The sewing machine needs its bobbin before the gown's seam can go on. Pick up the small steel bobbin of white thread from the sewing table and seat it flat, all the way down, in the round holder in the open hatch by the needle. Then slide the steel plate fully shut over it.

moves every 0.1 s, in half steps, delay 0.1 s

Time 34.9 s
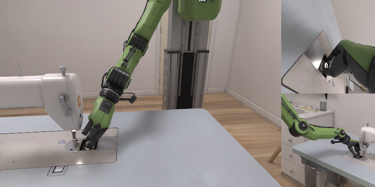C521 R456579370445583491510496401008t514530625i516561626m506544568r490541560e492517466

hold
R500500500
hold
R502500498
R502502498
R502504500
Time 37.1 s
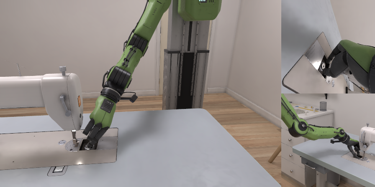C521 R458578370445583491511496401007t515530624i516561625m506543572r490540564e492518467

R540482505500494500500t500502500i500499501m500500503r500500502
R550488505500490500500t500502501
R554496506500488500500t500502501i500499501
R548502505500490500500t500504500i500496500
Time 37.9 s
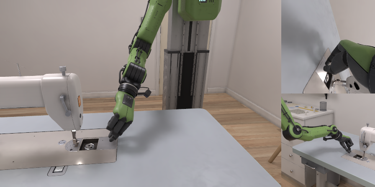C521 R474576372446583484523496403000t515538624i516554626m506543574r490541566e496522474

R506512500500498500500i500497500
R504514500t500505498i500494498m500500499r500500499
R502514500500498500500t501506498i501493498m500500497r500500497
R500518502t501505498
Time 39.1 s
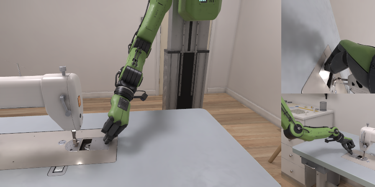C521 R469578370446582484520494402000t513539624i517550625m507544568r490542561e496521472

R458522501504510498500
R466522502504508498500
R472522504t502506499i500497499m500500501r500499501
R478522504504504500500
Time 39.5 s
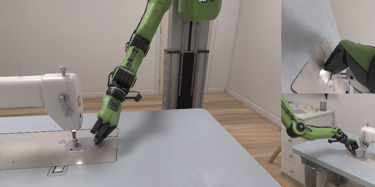C521 R462578370445582487515494401000t513539624i517550625m507544568r490542561e494519469

R484522505
Ri500497499m500500501r500500501
hold
R492522505504502498500m500500501
hold
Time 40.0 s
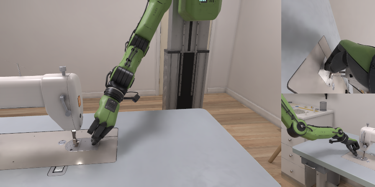C521 R460578369445582488514494401000t513540625i517551625m506543570r490541562e493519468

R494518506t502504499i500497499m500500501r500500501
R494512506t502502499i500501500m500500502r500500502
R494504506504504498500t502497499i499506500m500500503r500500503
R496496504t502495500i499507500m500500503
R500488502i499509501
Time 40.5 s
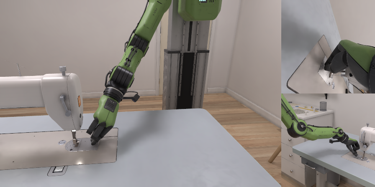C521 R460578370445583489513496401000t514539624i517551625m506543572r490541564e493519468

R506478500t501490500i499515498
R514468501500500500500t500496500i499506499
R526460504t500489500i499510500
R540452507500498500500t500495500i500504501
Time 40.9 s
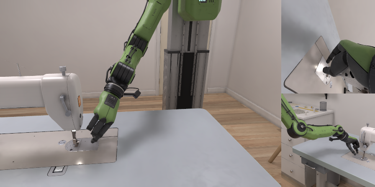C521 R461574370445583490512496401008t515531624i515564625m507543574r490541566e492519470

R557442510500494500500t500487500i500511500
R565444514500492500500t500495500i500504500
R561454514500492500500t500489500i500511500
R549468511500492500500t500484500i500516500
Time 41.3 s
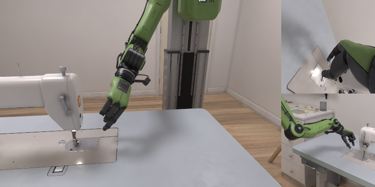C521 R472562372445583488515496401023t515521624i515573625m507543574r490541566e492520475

R536480508500494500500t500477500i500523500
R524490508t500476499i500524498
R512496503500498500500t500482498i500517498
hold
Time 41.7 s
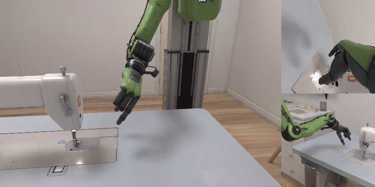C521 R480557375446583486520496402059t515497625i515597626m506543574r490541566e493522477

hold
hold
hold
hold
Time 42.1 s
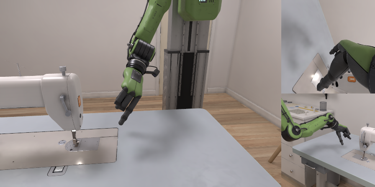C521 R480557375446583485520496402071t515488623i515604624m506543574r490541566e493522478

hold
hold
hold
hold
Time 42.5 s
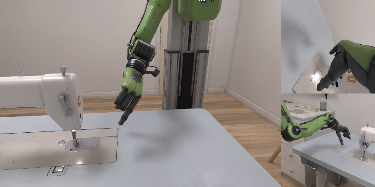C521 R480557374446583485520496402071t515488623i515604624m506543574r490541566e493522478

hold
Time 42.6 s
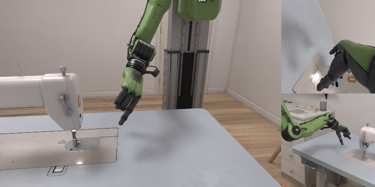C521 R480557374446583485520496402071t515488623i515604624m506543574r490541566e493522478

hold
hold
hold
hold
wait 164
done
